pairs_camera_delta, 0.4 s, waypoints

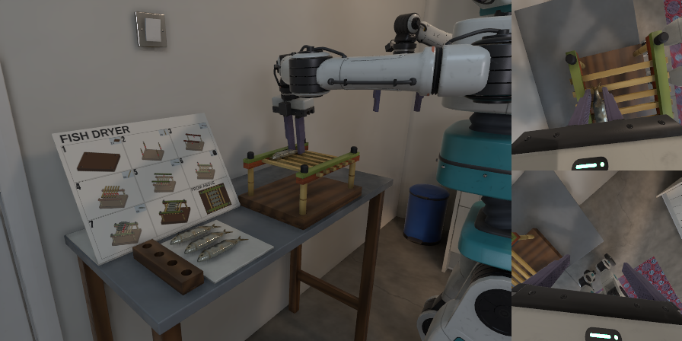R 473 -210 1124, 0 95 31, 100 -1 3, 128. L 130 -71 1070, 13 90 42, 68 23 -70, 28. Base. Camera 412, 0 -95 -31

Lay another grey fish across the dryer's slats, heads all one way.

R: position x=+0 y=+0 z=+1 rotation rx=+0.2 ry=-0.1 rz=-0.1 | L: position x=+0 y=-22 z=-12 rotation rx=-0.2 ry=+0.1 rz=+0.1 grip=+4 | base forward=+0 left=+0 turn_left=+0.0
